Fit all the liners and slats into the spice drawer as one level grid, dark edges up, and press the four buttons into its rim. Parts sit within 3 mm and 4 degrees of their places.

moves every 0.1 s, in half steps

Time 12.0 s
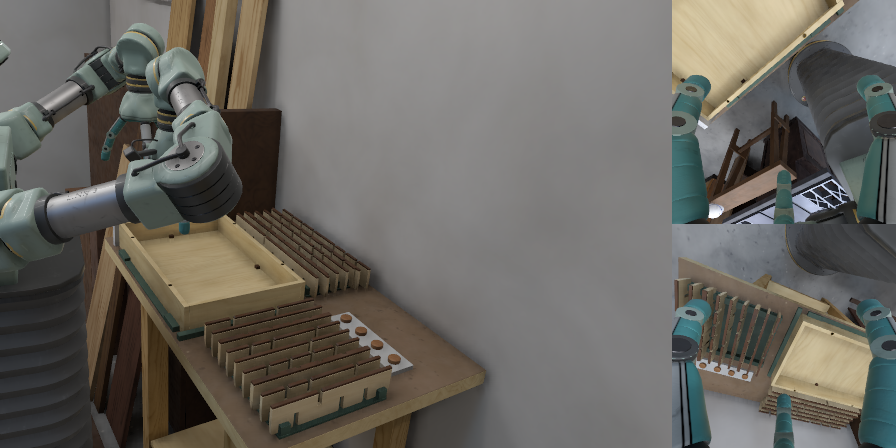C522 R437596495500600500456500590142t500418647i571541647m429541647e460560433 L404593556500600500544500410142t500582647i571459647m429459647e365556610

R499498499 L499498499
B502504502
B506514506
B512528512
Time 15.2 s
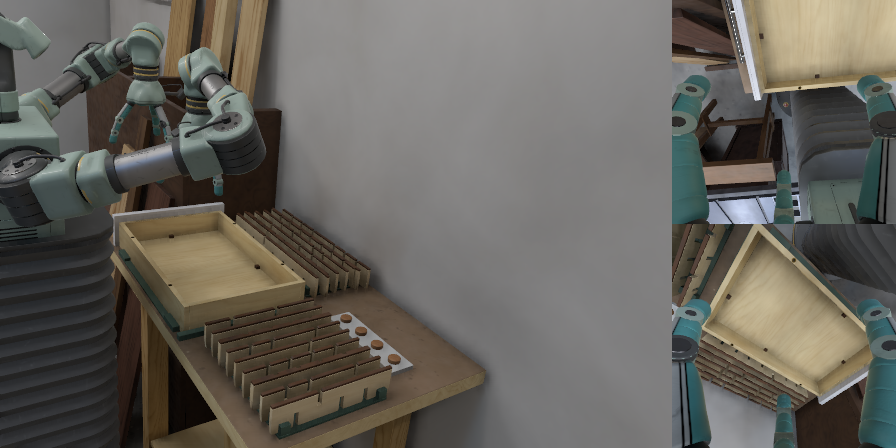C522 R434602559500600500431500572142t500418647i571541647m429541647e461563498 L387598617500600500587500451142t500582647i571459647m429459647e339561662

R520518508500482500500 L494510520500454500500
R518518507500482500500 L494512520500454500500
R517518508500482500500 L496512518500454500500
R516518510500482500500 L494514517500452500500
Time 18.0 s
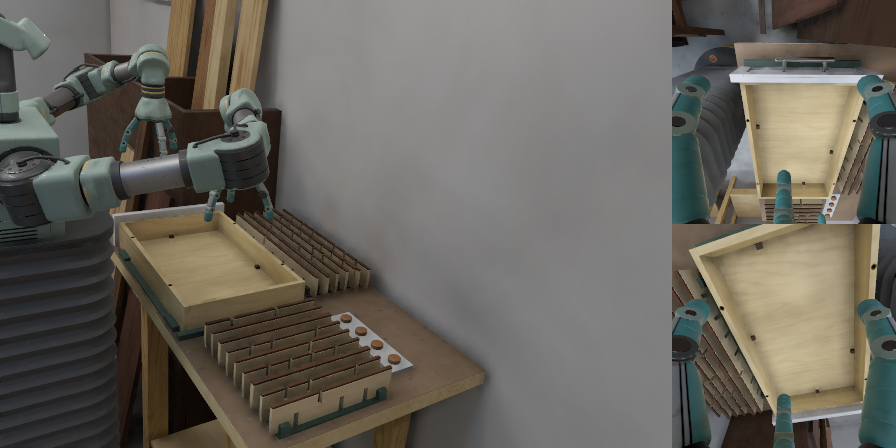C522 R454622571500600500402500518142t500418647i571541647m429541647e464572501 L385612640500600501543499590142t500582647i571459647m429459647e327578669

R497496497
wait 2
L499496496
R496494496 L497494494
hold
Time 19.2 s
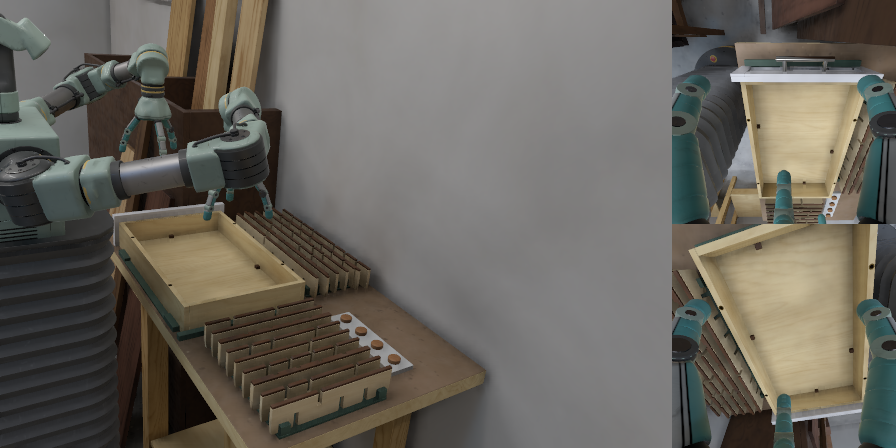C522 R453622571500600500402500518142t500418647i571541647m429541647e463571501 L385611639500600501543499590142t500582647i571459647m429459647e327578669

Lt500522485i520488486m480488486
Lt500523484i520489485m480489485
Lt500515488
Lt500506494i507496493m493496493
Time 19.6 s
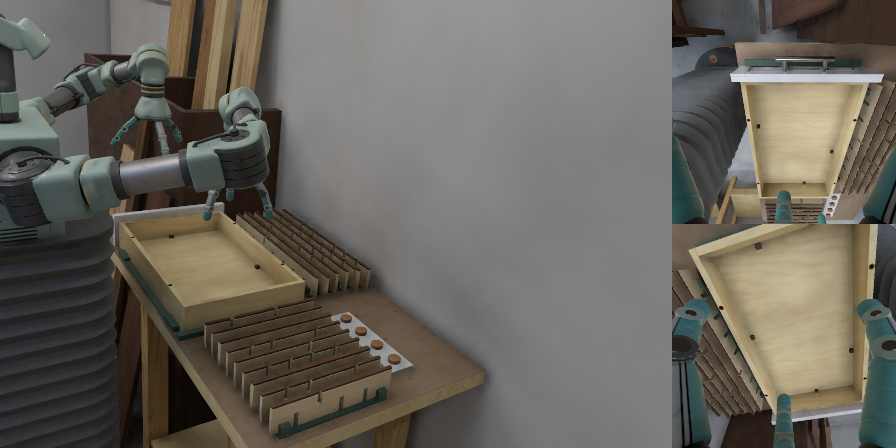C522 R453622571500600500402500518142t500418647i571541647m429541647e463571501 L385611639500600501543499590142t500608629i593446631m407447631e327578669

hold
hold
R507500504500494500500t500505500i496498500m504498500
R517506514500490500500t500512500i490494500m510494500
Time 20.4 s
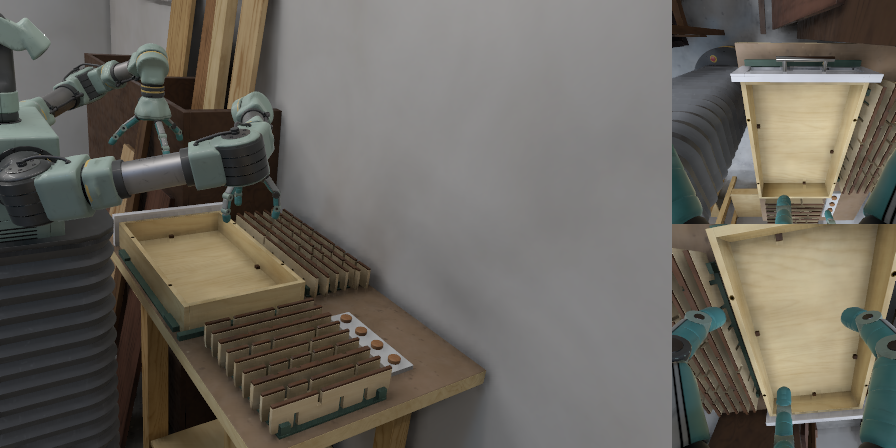C522 R461625577499600499400499504117t500433646i557533647m443533647e463572507 L385611639500600501543499590142t500609627i595445629m405445629e327578669

R572534563501460499500t500506500i490494500m510494500
R575532561501460499500t500507500i490494500m510494500
R569526555501462499500t500508500i490494500m510494500
R560524548501466499500t500508500i490494500m510494500
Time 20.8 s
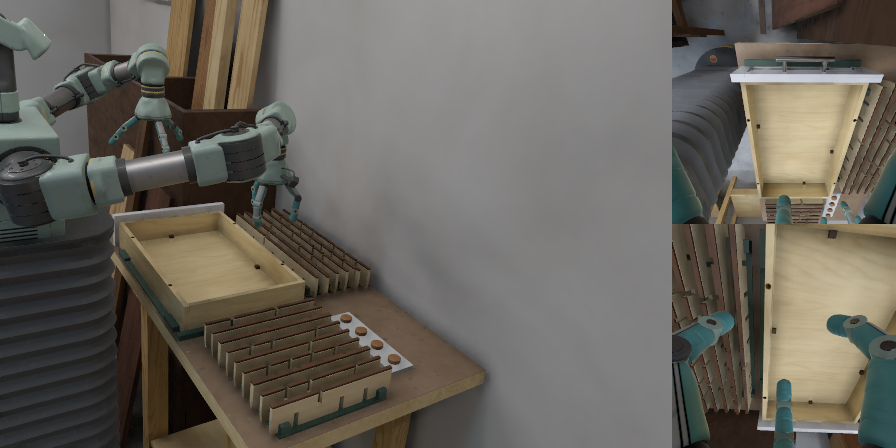C522 R473631588499600499402499480093t500441647i545526647m455526647e460574519 L385611639500600501543499590142t500609627i595445629m405445629e327578669

R544518538501472499500t500508500i490494500m510494500
R530514527501480499500t500508500i490494500m510494500
R514506514501488499500t500509500i489494500m511494500
Rt500511500i489494500m511494500
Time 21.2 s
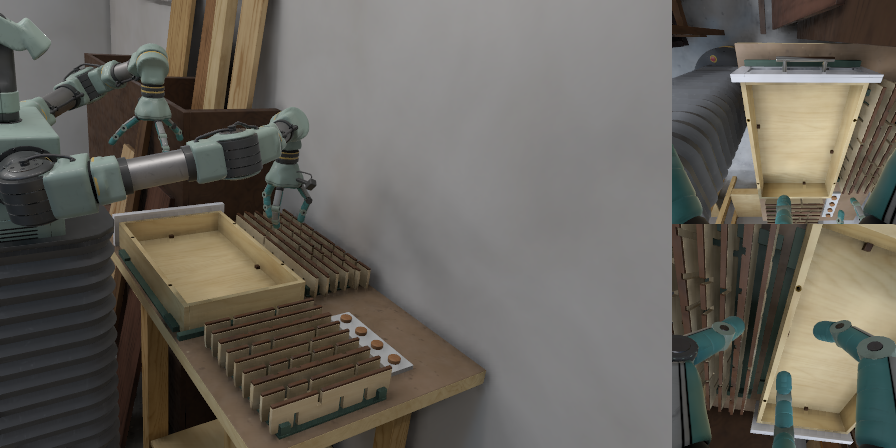C522 R480634594499600500406499467068t500451647i534519647m466519647e458576526 L385611639500600501543499590142t500609627i595445629m405445629e327578669

R500498497t500512500i489494500m511494500
Rt500512500i490494500m510494500
Rt500512500i495497500m505497500
Rt500512500i496498500m504497500
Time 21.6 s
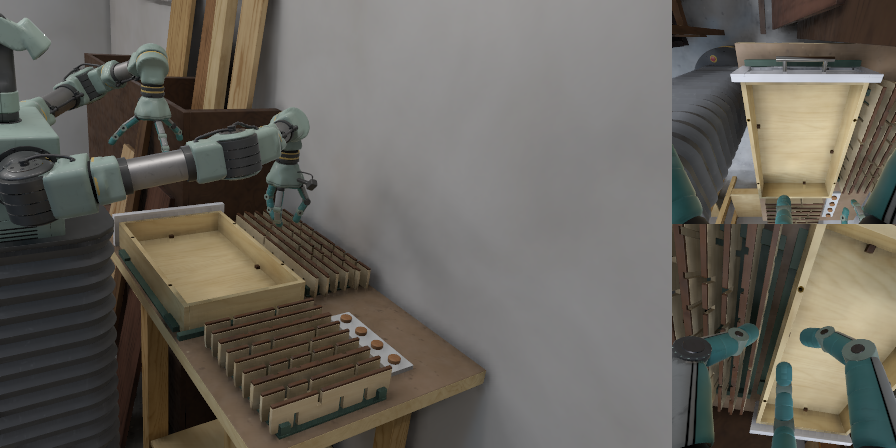C522 R480634594500600500406500466043t500464647i523513647m477513647e458576527 L385611639500600501543499590142t500609627i595445629m405445629e327578669

Rt500507500i498499499m502499499
R500498497t500506498i489494496m511494496
R500500497t500503500i499499500m501500500
Rt500505498i495497498m505497498
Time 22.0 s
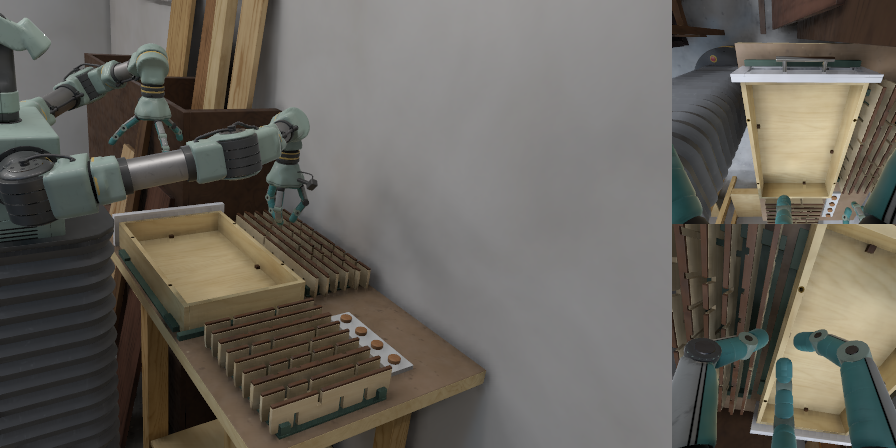C522 R480634594500600500406500467025t500475646i516509645m484509645e458576527 L385611639500600501543499590142t500609627i595445629m405445629e327578669

Rt500512496i489493494m511493494
Rt500501500i501500500m499500500
Rt500498502i506504503m494504503
hold
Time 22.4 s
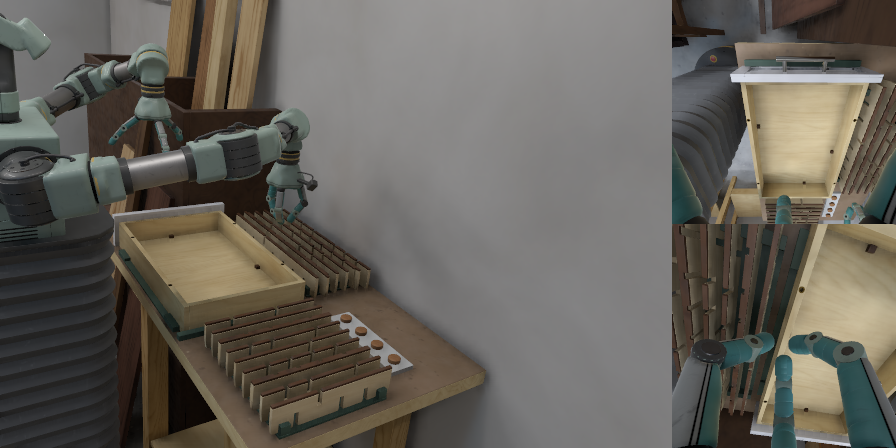C522 R480634594500600500406500467016t500480644i512507643m488507643e458577527 L385611639500600501543499590142t500609627i595445629m405445629e327578669

R500498494
R501498493 L503498494 B500500502
R504498487500502500500i501500500m499500500 L506498494 B500500504
R506496483 L510498493500502500500 B500500506
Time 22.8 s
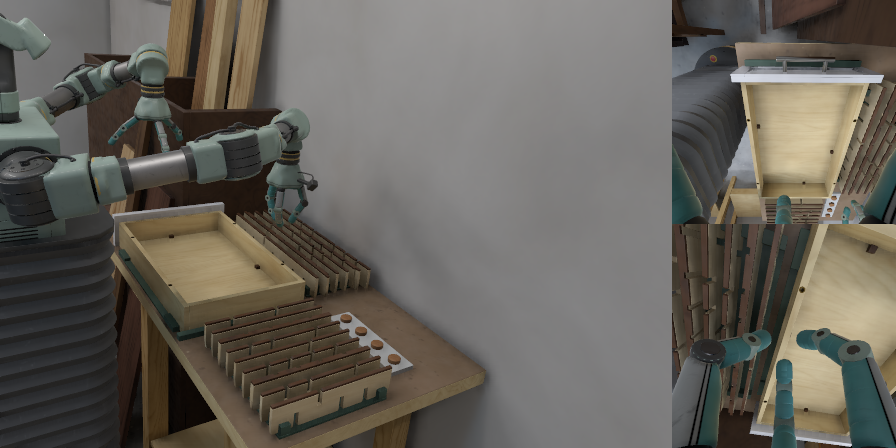C522 R480634594500600500406500466030t500477647i519512647m481512647e458577527 L385611639500600501542499591142t500609627i595445629m405445629e327578669

R506496477500504500500 L513496490500504500500 B500500508
R507496473500504500500 L517496489500506500500 B500500510
R511498469500506500500 L520496486500506500500 B500500512
R513498465501506499500 L524498484500506500500 B500500514
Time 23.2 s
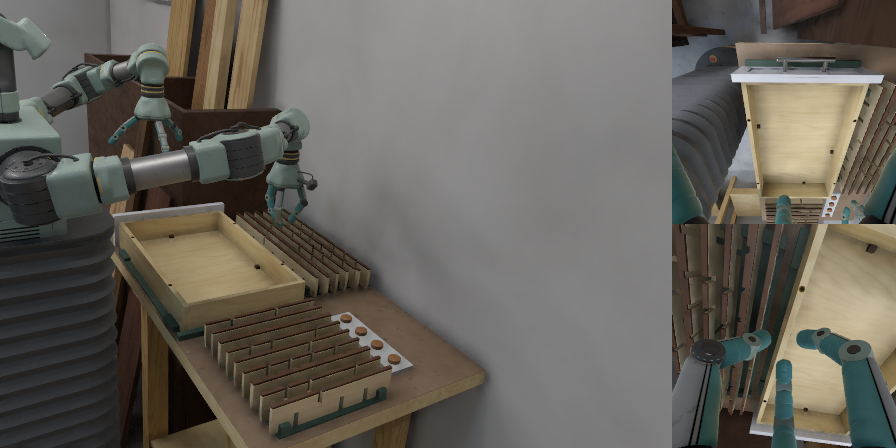C522 R480634595500600500406500466030t500477647i520511647m480511647e459576527 L384611639500600501542499591142t500609627i595445629m405445629e326577668

R515498459501508499500 L527498484500508500500 B500500516
R515498456500508500500 L531498483500508500500 B500500518
R520496452500510500500 L534498483500510500500 B500500519
R520498449500510500500 L535498482500510500500 B500500520
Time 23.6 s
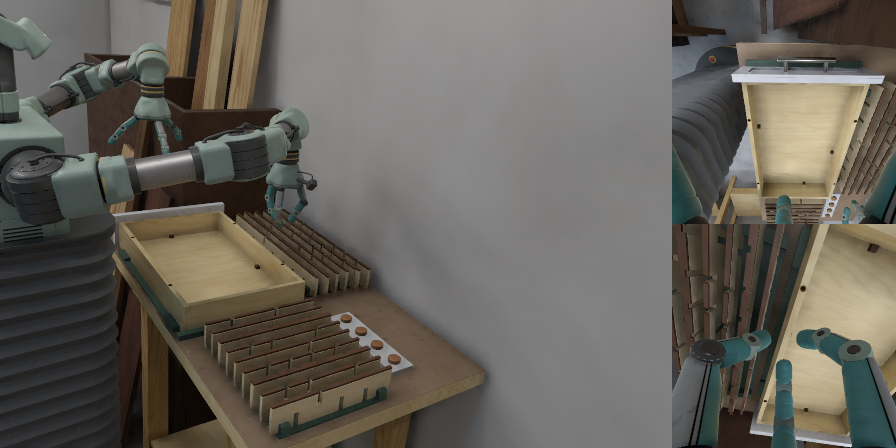C522 R480634595500600500406500466030t500477647i520511647m480511647e462576526 L384611639500600501542500591142t500609627i595445629m405445629e325577667

R521498445500510500500 L537498480500510500500 B500500521
R521498442500510500500 L538496479501510499500 B500500523
R522498441500510500500 L541496479500510497500 B500500524
R524498439500512500500 L542496477500512497500 B500500525
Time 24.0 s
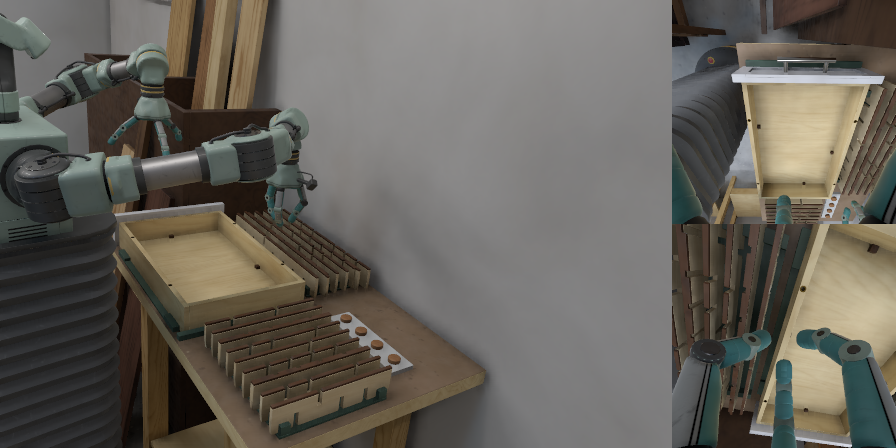C522 R480634595500600500406500466030t500477647i520511647m480511647e466576525 L384611639500600501542499591142t500609627i595445629m405445629e323576665

R524498439500512500500 L544498476500512500500 B500500525
R525498438499512501500 L544498476500512500500 B500500526
R524496436499512501500 L545498477500512500500 B500500526
R525496435500512500500 L545498477500512500500 B500500526
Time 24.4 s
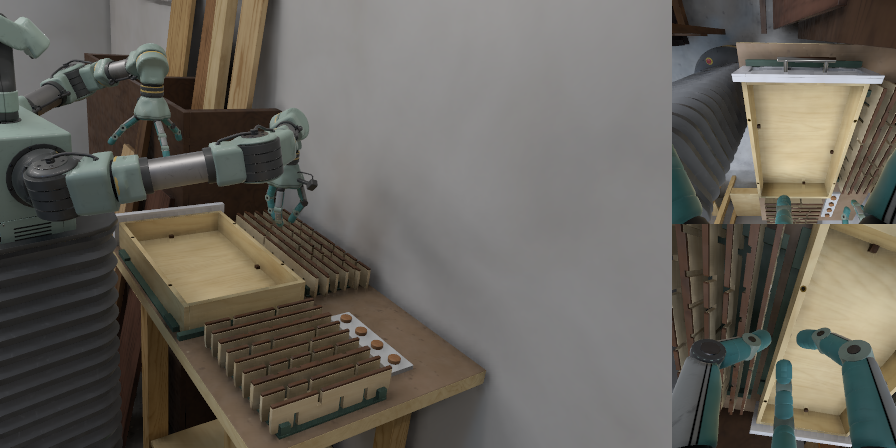C522 R480634595500600500406500466030t500477647i520511647m480511647e469576525 L384611639500600500542500591142t500609627i595445629m405445629e322575662

R525496435500512500500 L545498477500512500500 B500500526
R525498435500512500500 L545498477500512500500e554502489 B500500526
R524498436500514500500 L544498476501512499500 B500500526
R524498439500512500500 L542498477500512500500 B500500525
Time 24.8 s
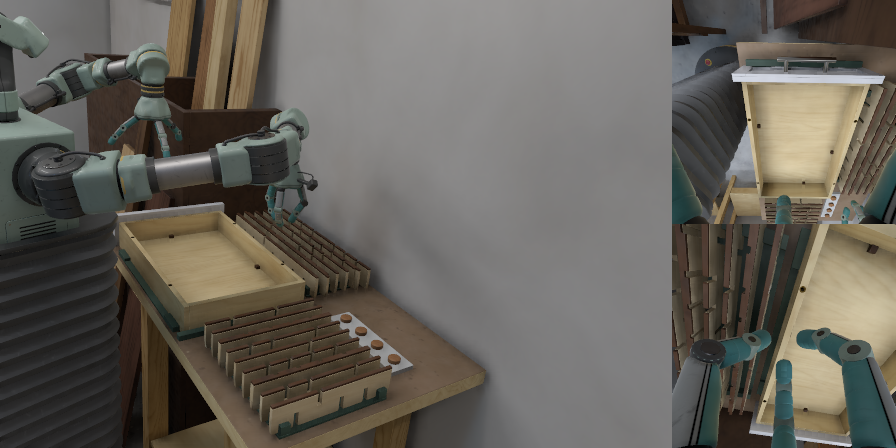C522 R480634594500600500406500466030t500477647i520511647m480511647e472576524 L384611639499600500542500591142t500609627i595445629m405445629e321574659

R522498441500512500500 L542498477501512499500 B500500524
R521496442500510500500 L540498480500512500500 B500500524
R521496445500512500500 L540498480500512497500 B500500523
R518496448500510500500 L535496482499510499500 B500500522
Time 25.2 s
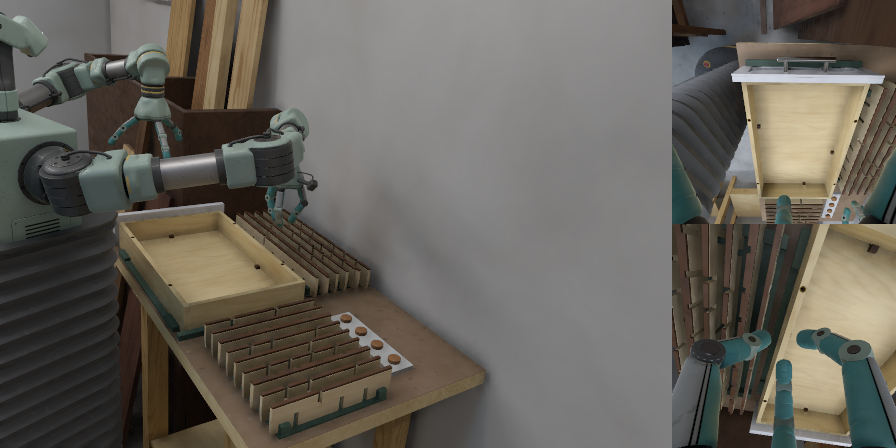C522 R480634594500600500406500466030t500477647i520511647m480511647e475577523 L384612639499600501542500591142t500609627i595445629m405445629e320574656

R518498450500510500500 L534496483499510499500 B500500520
R517498455500508500500 L531498483500508500500 B500500518
R517498458499508499500 L528498486501508499500 B500500517
R514496463499508499500 L525498486501508499500 B500500515
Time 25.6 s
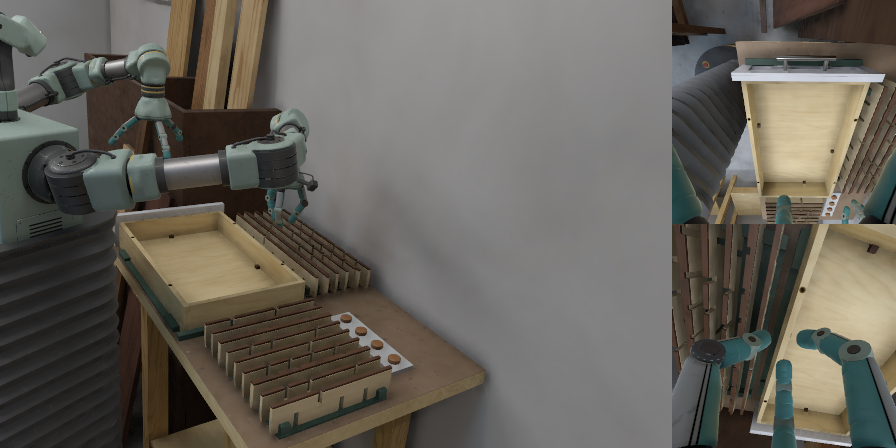C522 R480634594500600501406500466030t500477647i520511647m480511647e477578523 L385611639500600500542500591142t500609627i595445629m405445629e319573654

R511496466 L521496490 B500500514
R508496472500506500500 L518498490500506500500 B500500511
R506498475 L514498491500504500500 B500500510
R506496480500504500500 L511498491500504500500 B500500507
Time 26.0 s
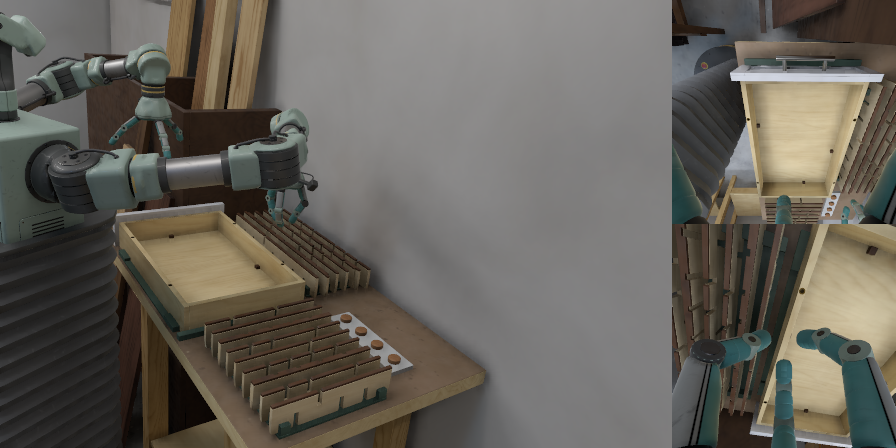C522 R480634594500600500406500466030t500477647i520511647m480511647e478578523 L385611639500600500542500591142t500609627i595445629m405445629e319572652

R504496484500504500500 L507498493 B500500506
R501496490 L504498496
hold
hold
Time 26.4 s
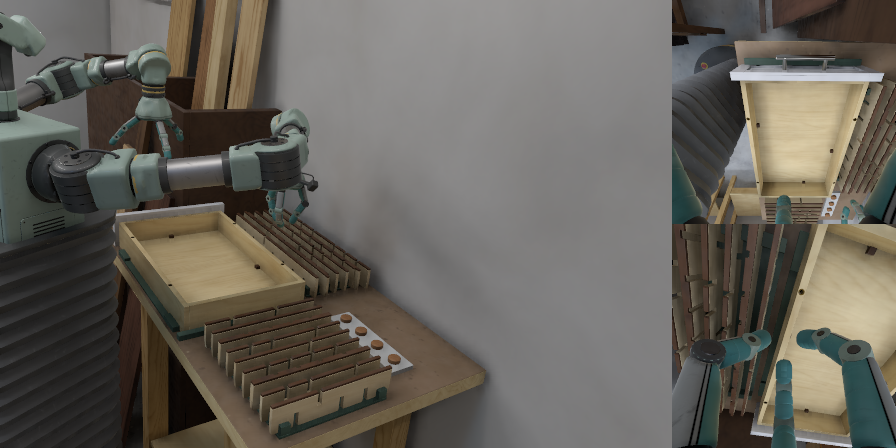C522 R481634594500600500406500467030t500477647i520511647m480511647e478578523 L385611639500600500542500591142t500609627i595445629m405445629e319572651

hold
R496504510500498500500
R494510523500494500500
R492522542500490500500
R492532557500486500500
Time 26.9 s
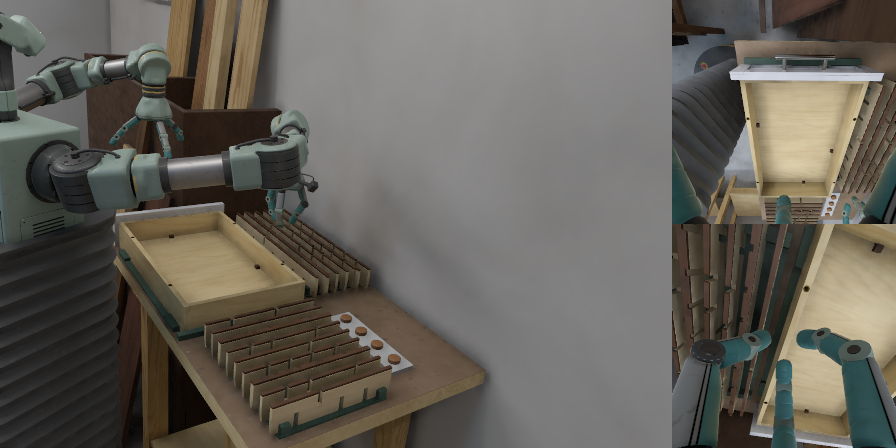C522 R480636597500600500407500465030t500477647i520511647m480511647e478579526 L386611639500600501542500591142t500609627i595445629m405445629e319572651

R487544572500484500500
R487552581500480500500
R487554586501480499500
R487554586501478499500
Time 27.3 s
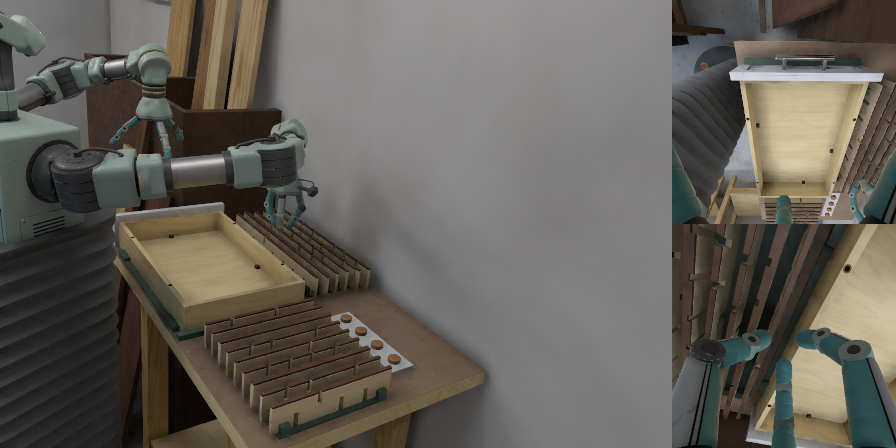C522 R479645610500600500411499455030t500477647i520511647m480511647e475583539 L386611639500600500542500591142t500609627i595445629m405445629e319572651

R487548578501480499500
R487544569501482499500
R492534554501486499500
R494524540
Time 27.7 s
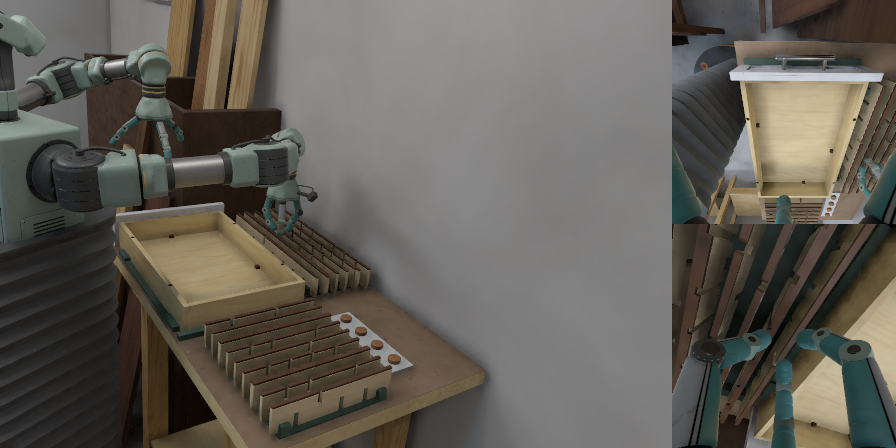C522 R478653623500600500416500445030t500477647i520511647m480511647e470587552 L385611639500600500542500591142t500609627i595445629m405445629e319572651

R496512521
R497504508500498500500
hold
hold
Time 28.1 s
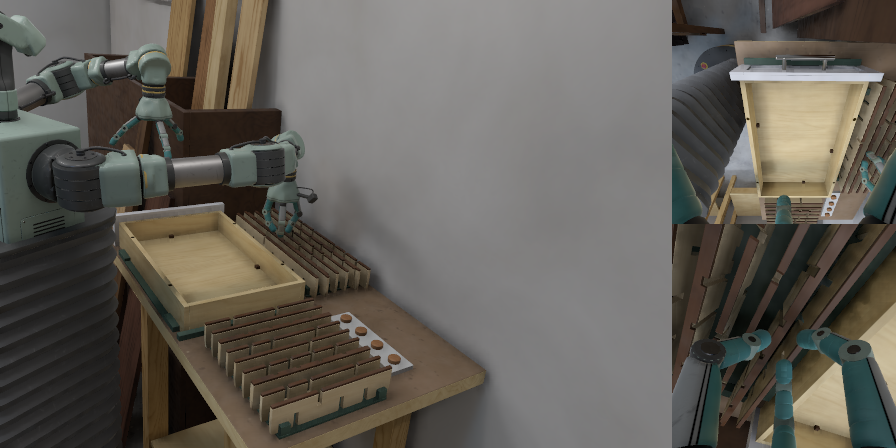C522 R478655626500600500418500443030t500477647i520511647m480511647e468589555 L385611639500600501542500591142t500609627i595445629m405445629e319572651

hold
hold
hold
R496496499
R494496500
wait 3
R497496497
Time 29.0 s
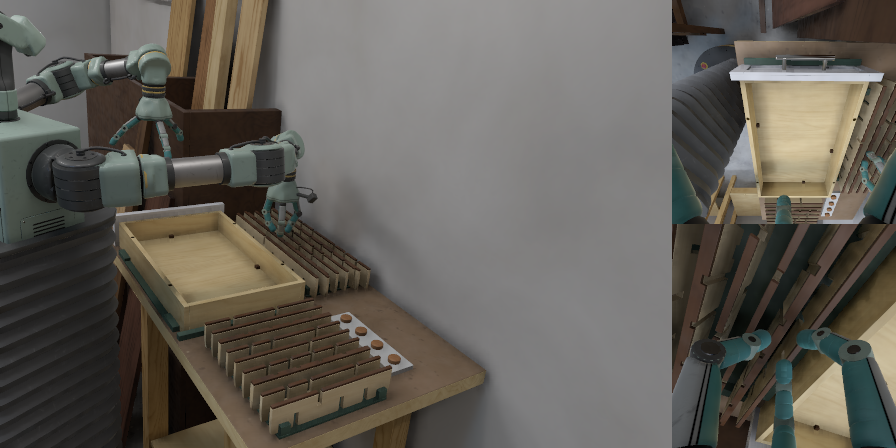C522 R477655626500600500418500443030t500477647i520511647m480511647e468589556 L385611639500600500542500591142t500609627i595445629m405445629e319572651

hold
R499498496
R500502497
R500504497
R499508499501500499500
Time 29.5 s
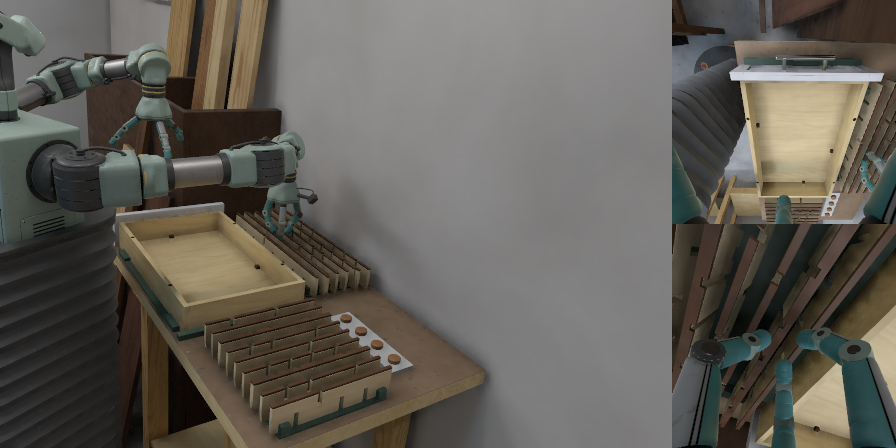C522 R478656626500600500418500443030t500477647i520511647m480511647e468589556 L385611639500600500542500591142t500609627i595445629m405445629e319572651

R499508499
R500510497
R500510497
R499510496
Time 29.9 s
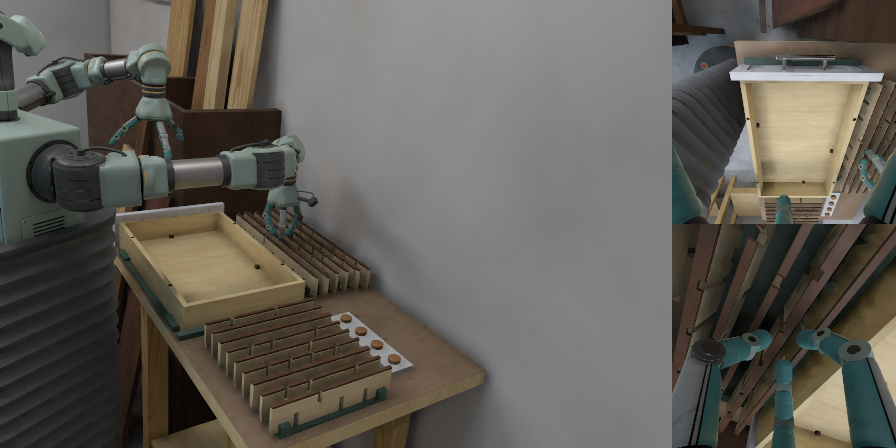C522 R478658626500600500418500443030t500477647i520511647m480511647e469590555 L385611639500600500542500591142t500609627i595445629m405445629e319572651

R497510497
R497510497
R497510497
R497510497
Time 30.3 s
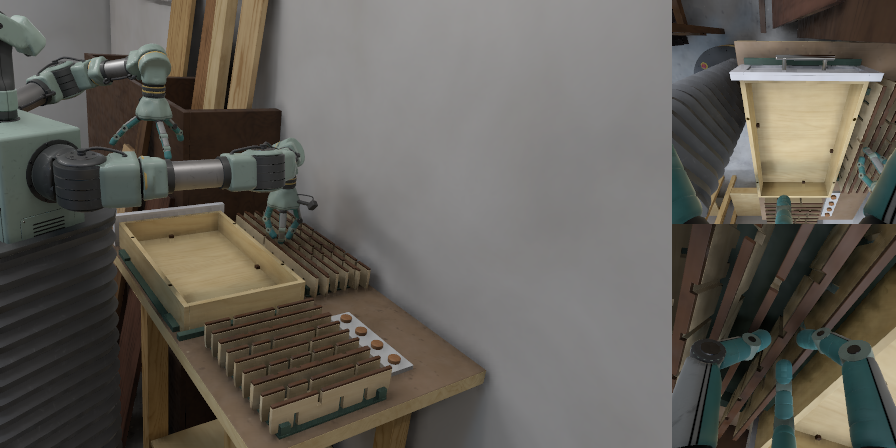C522 R478660625500600500418500443030t500477647i520511647m480511647e469591555 L385611639500600500542500591142t500609627i595445629m405445629e319572651

R497508497
R496506499
hold
hold
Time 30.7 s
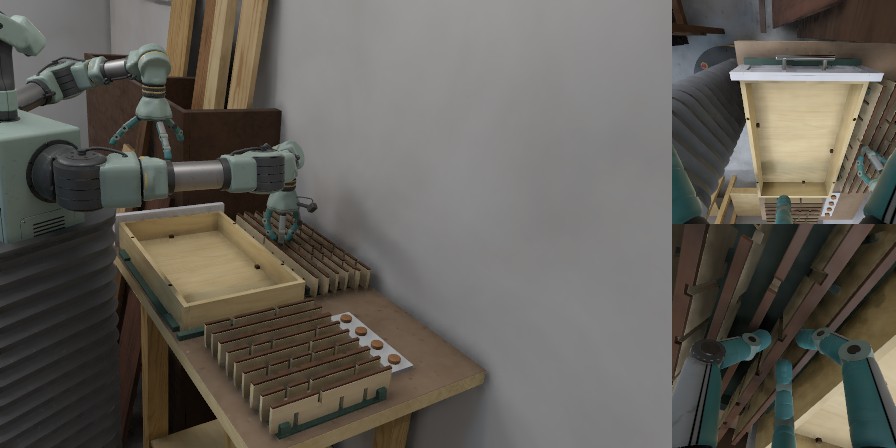C522 R478662625500600500418500443030t500477647i520511647m480511647e469592555 L385611639500600500542500591142t500609627i595445629m405445629e319572651

hold
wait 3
Rt500502499i498499499m502499499
R497498497t500507497i491495496m509495496
R499498499499502499500t500502499i497498499m503498499
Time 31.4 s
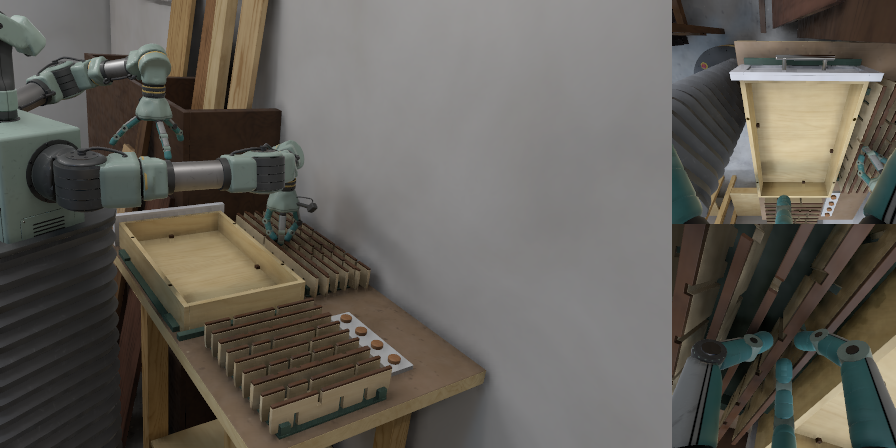C522 R478662625500600500418500443021t500481645i516509645m484509645e469592555 L385611639500600500542500591142t500609627i595445629m405445629e319572651

R499500499t500506498i492495496m508495496
Rt500509496i489494494m511494494
Rt500498501i501501501m499501501
Rt500501500i499499501m501499501
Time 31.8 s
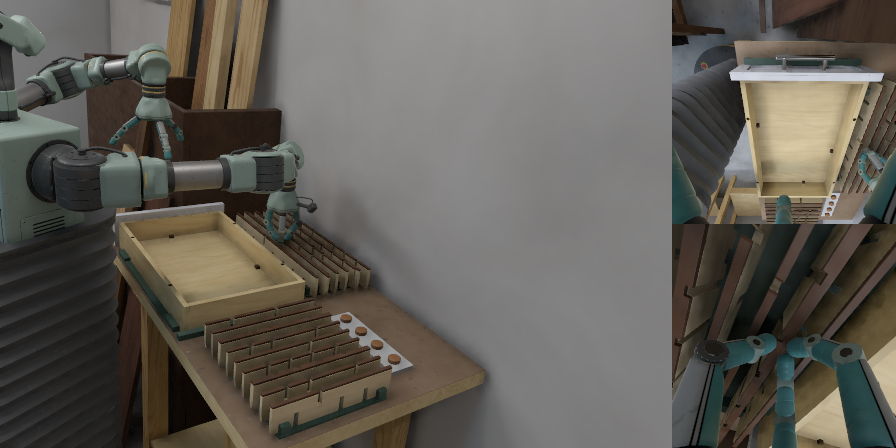C522 R478662625501600500417500444011t500483644i509507642m491507642e468593556 L385611639500600500542500591142t500609627i595445629m405445629e319572651

Rt500504498i497497499m503497499
Rt500504498i496497498m504497498
Rt500503499i498498499m502498499
R497498500t500501500i502499501m499499501
Rt500500501i503500502m497500502
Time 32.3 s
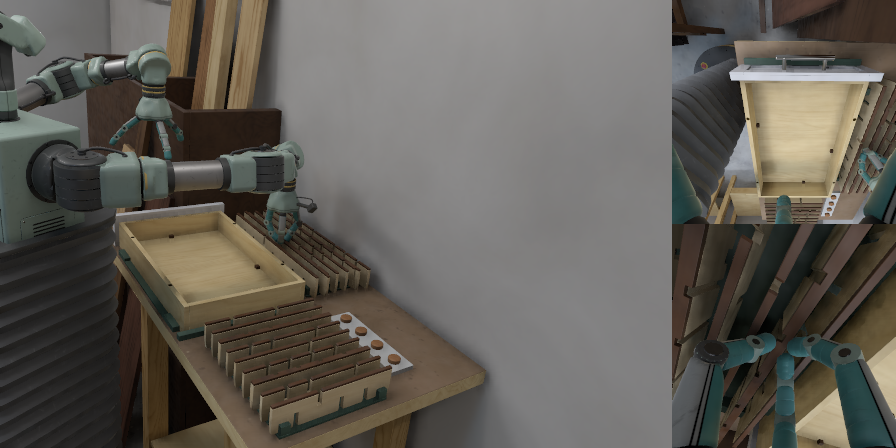C522 R478662625501600500417500444012t500482645i509507643m491507643e468593556 L385611639500600500542500591142t500609627i595445629m405445629e319572651

Rt500500501i504501502m496500502
Rt500499501m496501502
R497498497
Rt500502500i499499500m501499500
Rt500511495i489493494m512493493
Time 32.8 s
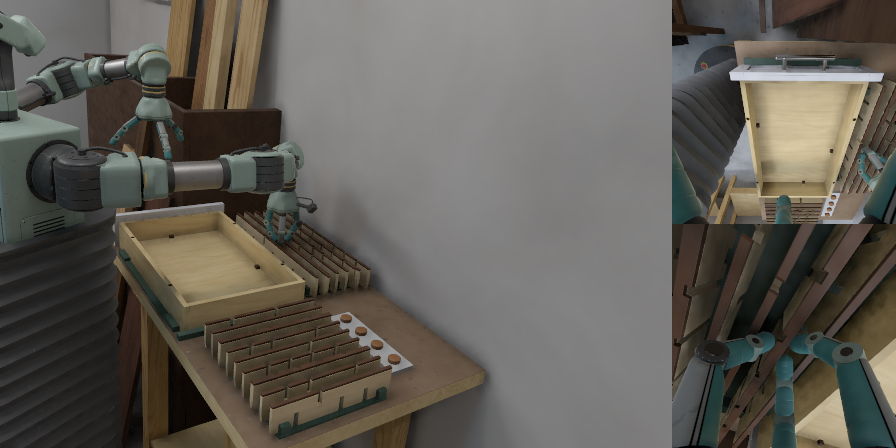C522 R478662626501600500417500444017t500481646i513508645m487508646e468593556 L385611639500600500542500591142t500609627i595445629m405445629e319572651

Rt500519490i478487485m522487484
Rt500524486i474484479m526484479
Rt500524486i481485484m518485485
Ri479485483m520485483
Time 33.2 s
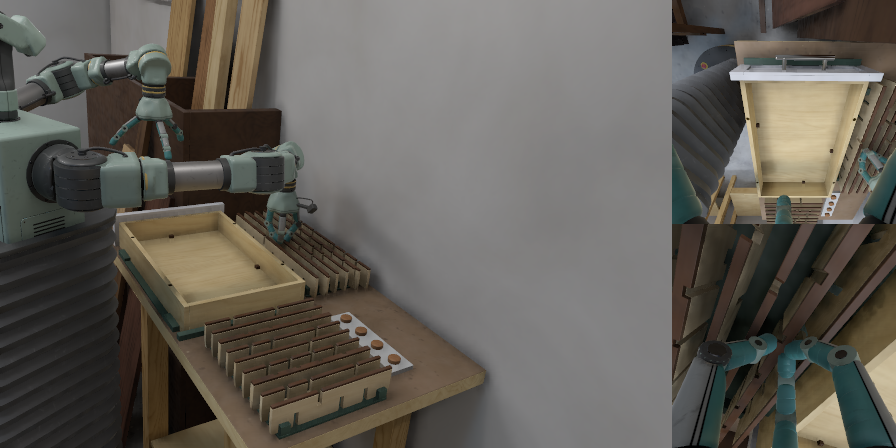C522 R478663625501600500417500444006t500484645i506506642m495506642e468593556 L386611639500600500542500591142t500609627i595445629m405445629e319572651

hold
hold
Ri479485482
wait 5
R496494499
hold
hold
R496492499
R496490499
